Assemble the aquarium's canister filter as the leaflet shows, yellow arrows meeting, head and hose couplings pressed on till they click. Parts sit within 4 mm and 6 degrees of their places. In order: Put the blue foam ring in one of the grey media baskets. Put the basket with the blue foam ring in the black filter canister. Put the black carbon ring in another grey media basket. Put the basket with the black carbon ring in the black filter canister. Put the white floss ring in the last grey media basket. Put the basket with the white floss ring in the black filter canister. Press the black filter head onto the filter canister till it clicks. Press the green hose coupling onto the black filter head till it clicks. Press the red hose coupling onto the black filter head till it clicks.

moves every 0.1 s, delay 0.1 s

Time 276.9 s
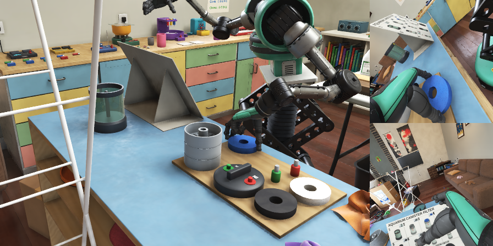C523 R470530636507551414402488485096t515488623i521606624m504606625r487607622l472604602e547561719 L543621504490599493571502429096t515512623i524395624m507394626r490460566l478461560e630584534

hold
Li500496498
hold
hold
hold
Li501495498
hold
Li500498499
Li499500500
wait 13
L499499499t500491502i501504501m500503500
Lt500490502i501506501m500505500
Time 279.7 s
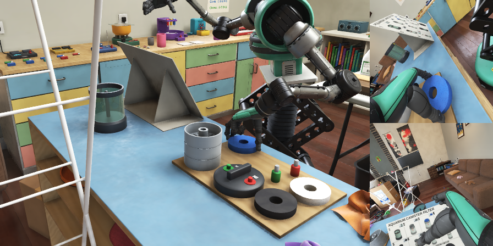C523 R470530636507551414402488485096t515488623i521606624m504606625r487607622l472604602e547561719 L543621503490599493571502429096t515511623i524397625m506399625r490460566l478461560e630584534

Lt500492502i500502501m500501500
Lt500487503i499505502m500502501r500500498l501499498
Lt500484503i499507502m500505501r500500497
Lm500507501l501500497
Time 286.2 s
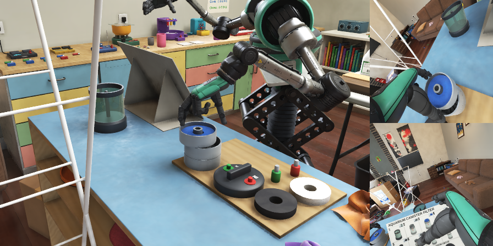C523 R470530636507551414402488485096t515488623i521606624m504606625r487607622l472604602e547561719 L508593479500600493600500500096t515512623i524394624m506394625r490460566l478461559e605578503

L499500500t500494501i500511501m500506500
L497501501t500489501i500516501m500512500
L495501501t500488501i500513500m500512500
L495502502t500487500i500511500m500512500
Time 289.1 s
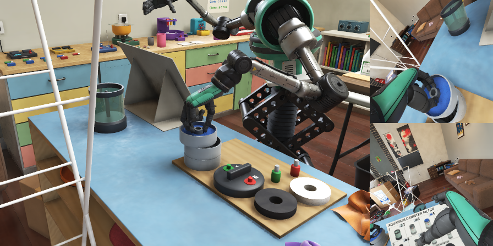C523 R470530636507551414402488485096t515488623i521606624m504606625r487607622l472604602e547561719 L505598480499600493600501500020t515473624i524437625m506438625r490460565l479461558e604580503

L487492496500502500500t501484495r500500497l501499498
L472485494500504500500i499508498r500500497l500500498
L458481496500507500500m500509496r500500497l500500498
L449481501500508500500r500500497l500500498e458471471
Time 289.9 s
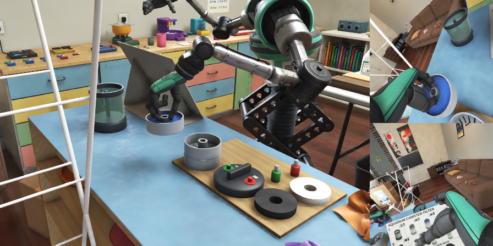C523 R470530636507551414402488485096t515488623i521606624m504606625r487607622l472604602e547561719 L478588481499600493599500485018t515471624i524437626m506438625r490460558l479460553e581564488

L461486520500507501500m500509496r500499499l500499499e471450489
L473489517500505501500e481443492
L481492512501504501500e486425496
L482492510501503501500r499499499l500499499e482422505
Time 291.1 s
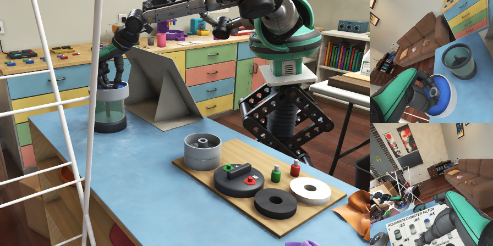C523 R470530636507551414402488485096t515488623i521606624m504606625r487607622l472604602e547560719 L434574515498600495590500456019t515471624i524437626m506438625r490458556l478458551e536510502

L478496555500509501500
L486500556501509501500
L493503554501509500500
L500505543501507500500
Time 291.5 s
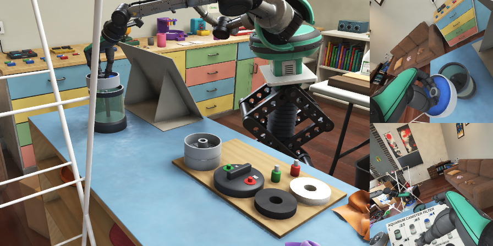C523 R469530636507551414402488485096t515488623i521606624m504606625r487607622l472604602e547560719 L426574538497600496583500445019t515471624i524437626m506438625r490458556l478458551e527509511

L504504530500505501500
L504502514
L502500504
L501500500501500500500
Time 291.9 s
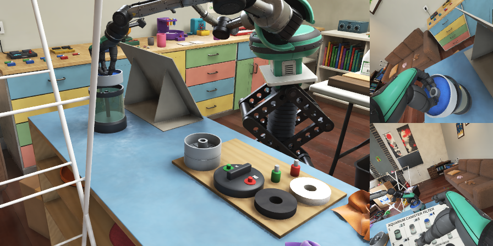C523 R470530636507551414402488485096t515488623i521606624m504606625r487607622l472604602e547560719 L427575549496600495580501440019t515471624i524437626m506438625r490458556l478458551e526509513

hold
L499501501500499500500
L497506503500496501500
L495511505500494501500
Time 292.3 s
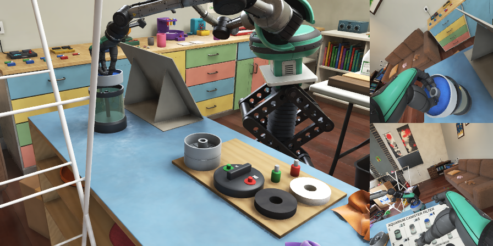C523 R470530636507551414402488485096t515488623i521606624m504606625r487607622l472604602e547561719 L427576549496600496580501440019t515471624i524437626m506438625r490458556l478458551e525509513

L496514505500494501500
L498514502500496501500
L500514500500498501500
L501516499
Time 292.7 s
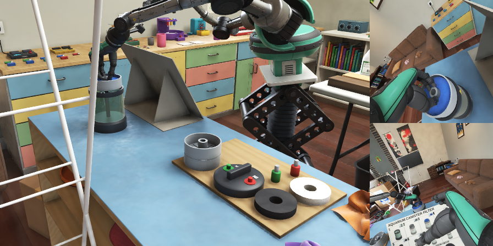C523 R469530636507551414402488485096t515488623i521606624m504606625r487607622l472604602e547561719 L425581550495600496584502446019t515471624i524437626m506438625r490458556l478458551e524509515

L501522500
L500527501i498511497r500499500
L500531501
L501532500
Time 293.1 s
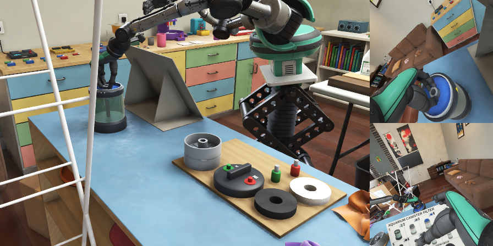C523 R470530636507551414402488485096t515488623i521606624m504606625r487607622l472604602e547560719 L425591550495600496585502447019t515471624i524437626m506437625r490457556l478458551e522514515

L501533500
L501530500
L501524501
L501517500
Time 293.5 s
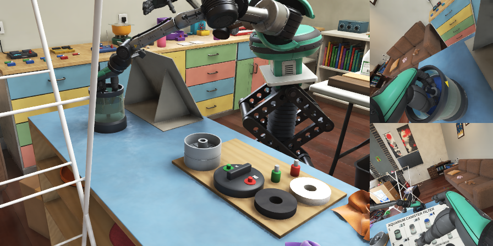C523 R469530636507551414402488485096t515488623i521606624m504606625r487607622l472604602e547560719 L425604550495600496585502447019t515471624i524437626m506437625r490457556l478458550e520521516

hold
hold
hold
hold
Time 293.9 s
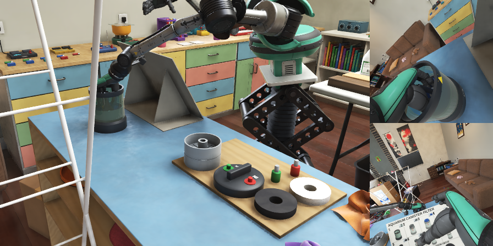C523 R470530636507551414402488485096t515488623i521606624m504606625r487607622l472604602e547560719 L425607550494600496584502447019t515471624i524437626m506437626r490457556l478458550e519522516

L500501501t501488497i498507497m500507497
Lt500497499i500502499m500502499
L501501501t500501500i500499500m500499500
L501501500t500501500i500498500m500498500
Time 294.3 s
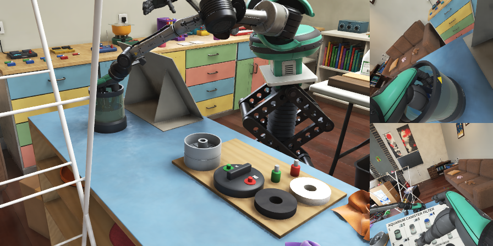C523 R470530636507551414402488485096t515488623i521606624m504606625r487607622l472604602e547561719 L425608550494600496584502447020t514472624i524436625m506437626r490457556l478458550e519522517

Lt500501500i500498500m500498500
L500497500t500502500i500498500m500498500
L500480500t501506500i500493500m500493500r500501502l500501501
L500462500t501505500i499495500m500494500r500502504l501502505
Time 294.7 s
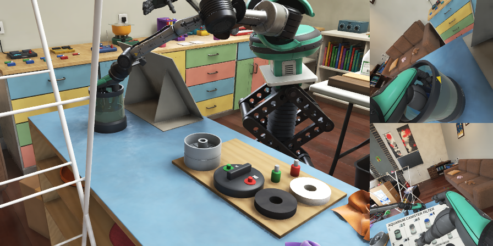C523 R470530636507551414402488485096t515488623i521606624m504606625r487607622l472604602e547561719 L425608550495600496585502447026t514475624i525433626m506434626r490457556l478458550e520521516

L501449499t501502500m500496500r500501503l500502504
L499448497499499500500r500501506l501502506
L487458484497498503500t500499500
L476471470496498506500r500501505l501500504
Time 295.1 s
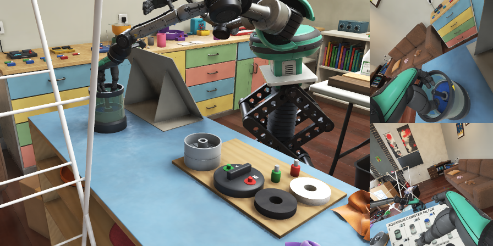C523 R470530636507551414402488485096t515488623i521606624m504606625r487607622l472604602e547560719 L425588549493600495585503447034t515478624i524429626m506429626r490459562l478461556e523512515

L477480456495497507500r500500502l500500502e500502498
L485484448494496507500r500500502
L498487444494496508500
L509492443495496508500
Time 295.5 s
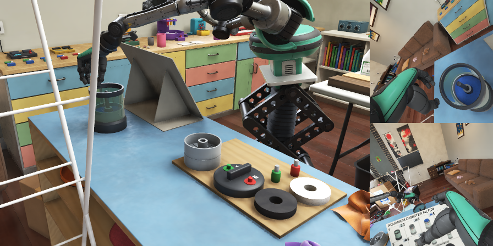C523 R469530636507551414402488485096t515488623i521606624m504606625r487607622l472604602e547560719 L416580531484598487587507451034t515478624i524429626m506428626r490460566l478461559e526513511

L518496444495496508500
L524499445495496507500
L529502448496497506500
L533503450497497506500
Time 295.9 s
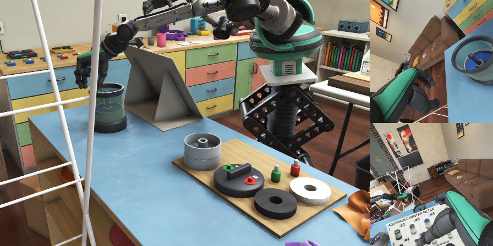C523 R470530636507551414402488485096t515488623i521606624m504606625r487607622l472604602e547560719 L423578507474594479588514455034t515477624i524429626m506428626r490460566l478461559e539513498

L536504453497496505500
L538505456497496504500e544510476
L537506460498497503500
L535507464499497502500e545539479
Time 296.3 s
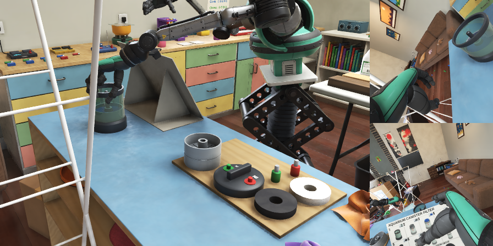C523 R470530636507551414402488485096t515488623i521606624m504606625r487607622l472604602e547561719 L436579490469592475589519458034t515477624i524429626m506428626r490460566l478461559e552516490

L532507468499497502500e544569482
L530507472e537582493
L530507471500497501500
L535508467500496500500
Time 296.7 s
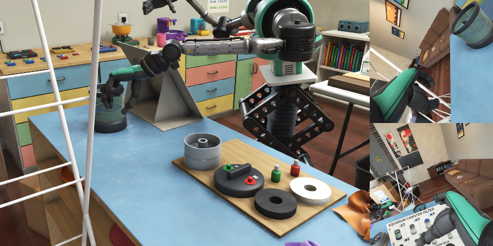C523 R470530636507551414402488485096t515488623i521606624m504606625r487607622l472604602e547561719 L449582477466590473589522461034t515477624i524429626m506428626r490460566l478461559e570541483

L540507465500496500500
L546509463500496499500
L549510463501496499500
L550511464502496498500
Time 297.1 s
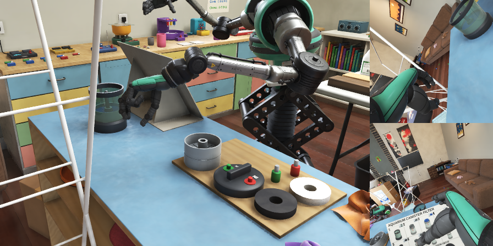C523 R470530636507551414402488485096t515488623i521606624m504606625r487607622l472604602e547561719 L464585463466590472591523465034t515477624i524429626m506428626r490460566l478461559e582561487

L551511465503496497500
L552511467503496496500e524509509
L552511468503496495500e522504507
L552511470504496495500
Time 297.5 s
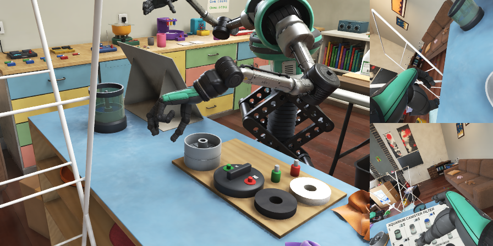C523 R470530636507551414402488485096t515488623i521606624m504606625r487607622l472604602e547561719 L485590449470592473593522471034t515477624i524429626m506428626r490460566l478461559e592569492

L553511472504496494500
L553512474504496494500
L553511475505496493500
L554511478505496493500
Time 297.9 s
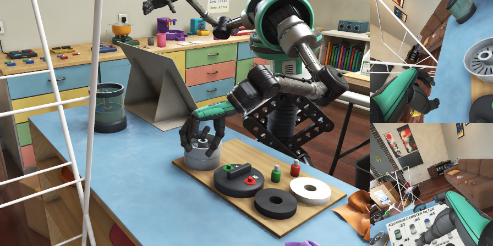C523 R470530636507551414402488485096t515488623i521606624m504606625r487607622l472604602e547561719 L509596437478595477596517478034t515477624i524429626m506428626r490460566l478461559e601571496

L556512480505497492500
L557513482506497492500e516492502
L556513483506496492500e515491501
L549511487505496493500e513492501
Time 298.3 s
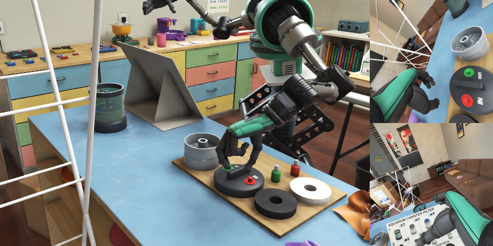C523 R470530636507551414402488485096t515488623i521606624m504606625r487607622l472604602e547561719 L532602429489598484598508484034t515477624i524429626m506428626r490460566l478461559e607569497

L538508492503497494500
L523504496
L510502498501500498500
hold
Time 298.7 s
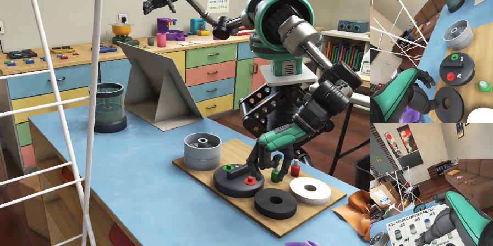C523 R470530636507551414402488485096t515488623i521606624m504606625r487607622l472604602e547561719 L546605426496599488599503488034t515477624i524429626m506428626r490460566l478461559e610568498

hold
L500500500
L503502499t500506500i500494500m500494500
L505505497t500512500i500489500m500489500
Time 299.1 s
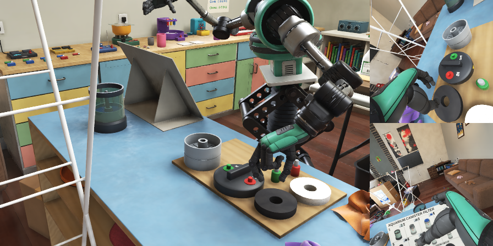C523 R470530636507551414402488485096t515488623i521606624m504606625r487607622l472604602e547561719 L546605426496599488599502487034t515477624i524429626m506428626r490460566l478461559e610568497

L506508497t500516500i500484499m500485499
L505509497t500518500i500483499m500483499
L504510498t500518500i500485500m500483500
L503510498t500517499i500486500m500482500
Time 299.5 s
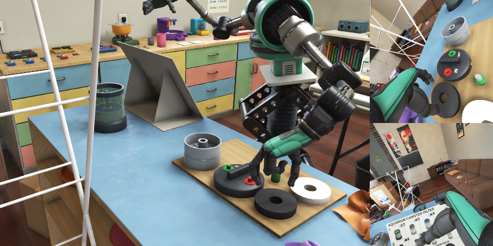C523 R470530636507551414402488485096t515488623i521606624m504606625r487607622l472604602e547561719 L548608425496599488599502487066t515494624i524412625m506412625r490460566l478461559e610569498

L503511499t500512498i500490500m500487500
L502510500
L502510500i500496499
L501511499
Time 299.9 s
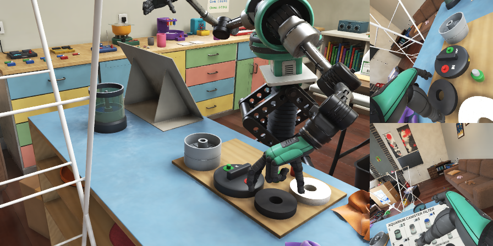C523 R470530636507551414402488485096t515488623i521606624m504606625r487607622l472604602e547561719 L549613424496599488599502487096t515511623i524396625m506394625r490460566l478461559e609570498

L501512499t500501500
L500513500
L501514500
L501513500
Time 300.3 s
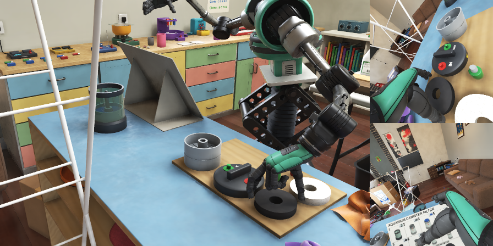C523 R470530636507551414402488485096t515488623i521606624m504606625r487607622l472604602e547561719 L549618424496599488599502487096t515512623i524394624m506394625r490460566l478461559e608571499

L500508500
L500503500
hold
hold
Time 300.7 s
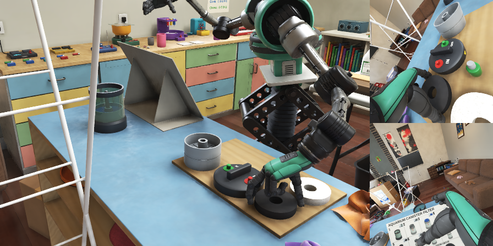C523 R470530636507551414402488485096t515488623i521606624m504606625r487607622l472604602e547561719 L549621424496599488599502487096t515512623i524394624m506394625r490460566l478461559e608572499

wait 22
Lt500492502i500505501m500502500
L500499499t500490502i500508501m500505500
Lt500494501i500507501
Lt500498501i500501501m500505500
L500499500t500495501i500504501m500501500
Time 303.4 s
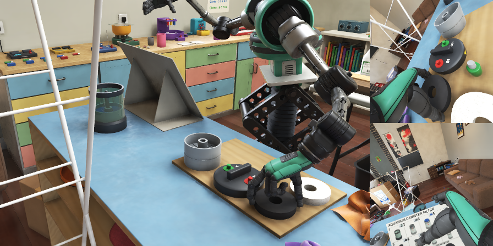C523 R470530636507551414402488485096t515488623i521606624m504606625r487607622l472604602e547561719 L550621424497599488599502487096t515509623i524398625m506398625r490460566l478461559e608572499

Lt501489502i499506501m500501500r500500499l501500499
Lt501484502i499509501m500503500r500500497l501500497
Lt500484503m500505501
Li499510502m500506501r500500497l501500497
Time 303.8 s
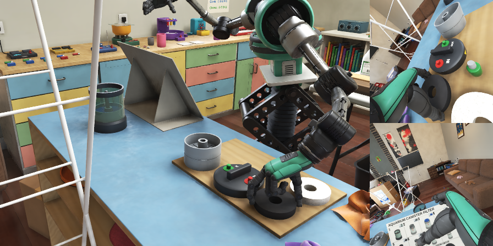C523 R470530636507551414402488485096t515488623i521606624m504606625r487607622l472604602e547561719 L550621424496599488599502487094t515507624i524398624m506398625r490460564l479461557e608572499

L501497500t500486502r500500497l501499497
L501482501499499500500
L500465501499498500500r500500497l500500498
L499452502498497500500l500500498
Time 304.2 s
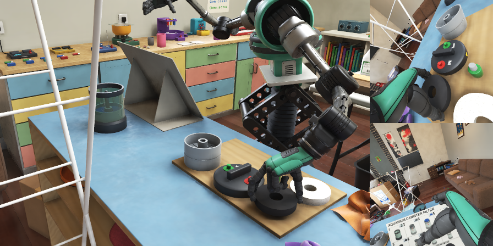C523 R470530636507551414402488485096t515488623i521606624m504606625r487607622l472604602e547561719 L550614424497599487599502489094t515507624i524398625m506398625r490460560l479460554e610571499

L499447503498497500500r500499497
L498445504498496500500e510486497
L496444505498496500500r500499498l500499499e508484495
L493445508498497500500e505485495
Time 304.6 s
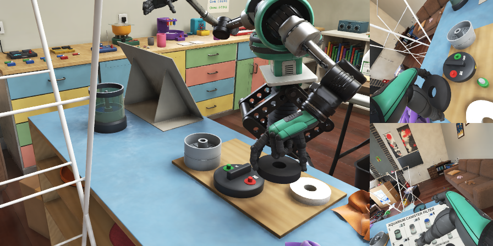C523 R470530636507551414402488485096t515488623i521606624m504606625r487607622l472604602e547561719 L549595425497599484600502493094t515507624i524398625m506398625r490459558l479460552e613567498

L491446511498497500500
L486450517498496500500r499499499l500499499
L481457524498496500500
L475473532498497500500
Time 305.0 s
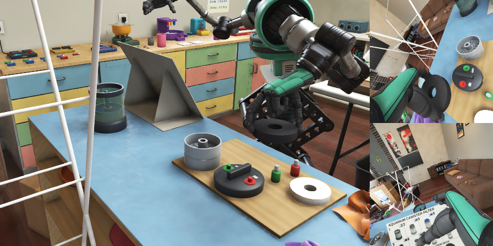C523 R470530636507551414402488485096t515488623i521606624m504606625r487607622l472604602e547560719 L544573431498598481600502499094t515507624i524398625m506398625r490458557l478459551e614562496

L471491538498497499500
L469509540498496500500
L469521539498496500500e508508509
L470529538498497500500
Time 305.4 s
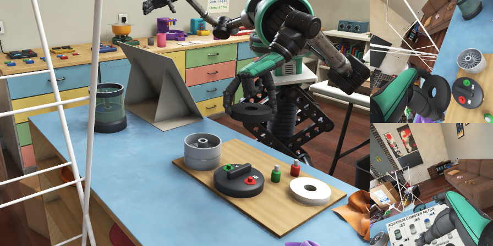C523 R470530636507551414402488485096t515488623i521606624m504606625r487607622l472604602e547560719 L531573448500597477600501505094t515507624i524398625m506398625r490458556l478459551e616564499

L472532537498497500500
L473533536498497501500
L473534536498497501500
L473534536498497501500
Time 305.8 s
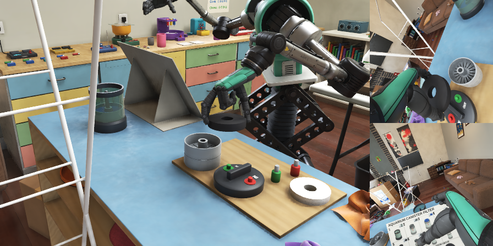C523 R470530636507551414402488485096t515488623i521606624m504606625r487607622l472604602e547561719 L520586463501596474600501509094t515507624i524398625m506398625r490458556l478459551e618567502

L473530535498497500500
L477521531498497500500
L483511524
L490503513499499501500
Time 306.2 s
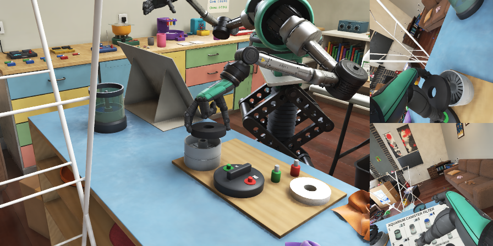C523 R470530636507551414402488485096t515488623i521606624m504606625r487607622l472604602e547561719 L510596476502596471599501513094t515507624i524398625m506398625r490458556l478459551e615569500

L497500504
hold
hold
L499505504499500500500
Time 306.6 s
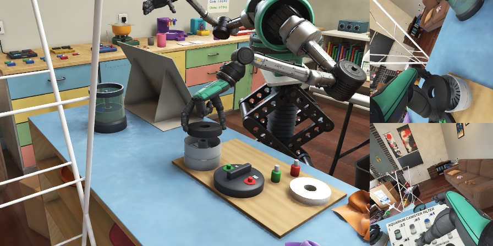C523 R470530636507551414402488485096t515488623i521606624m504606625r487607622l472604602e547561719 L509596477502596471599502514094t515507624i524398625m506398625r490458556l478459551e614569500

L498511508498500500500
L498514508497500500500e503499501
L499513504
L500509502
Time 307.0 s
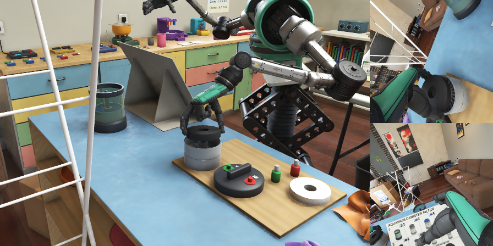C523 R470530636507551414402488485096t515488623i521606624m504606625r487607622l472604602e547561719 L509601479502595467599503514094t515507624i524398625m506398625r490458556l478459551e615569501

L500504501
L500501503
L499500504
L500500502502500501500
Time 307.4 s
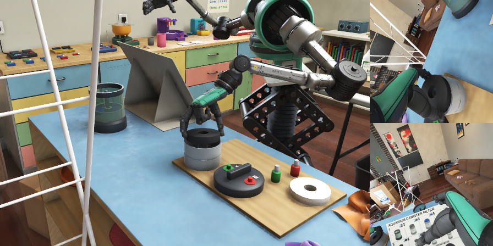C523 R470530636507551414402488485096t515488623i521606624m504606625r487607622l472604602e547561719 L509602480502595468599503514094t515507624i524398625m506398625r490458556l478459551e615569501

L500501500504500501500
L501502498507500501500t500489501m500505500r500499499
L500503498509500501500
L500503497509500501500
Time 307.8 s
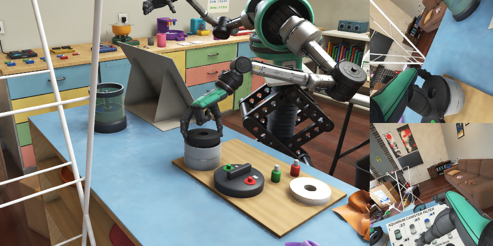C523 R470530636507551414402488485096t515488623i521606624m504606625r487607622l472604602e547561719 L509603480501597476599503514088t515504624i524401625m506400626r490457556l478459551e615570502

L500502497508500502500m501505500
L501501498505500501500
hold
hold
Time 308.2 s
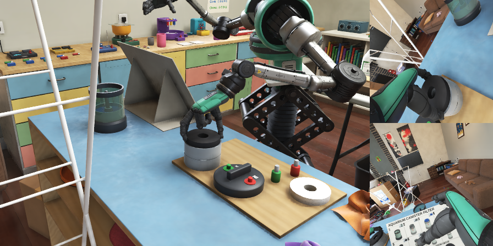C523 R470530636507551414402488485096t515488623i521606624m504606625r487607622l472604602e547561719 L509604480499599484599503514092t515506624i524400625m506398625r490457556l478459551e615570502

Lt501489502i499506501m500504500
L500500500500499500500t500496501i500502500m500502500
Lt500499500i500500501m500500501
Lt500500501i500499500m500499500
Lt500501500i500499500m500499500
Lt500501500i500499500m500498500
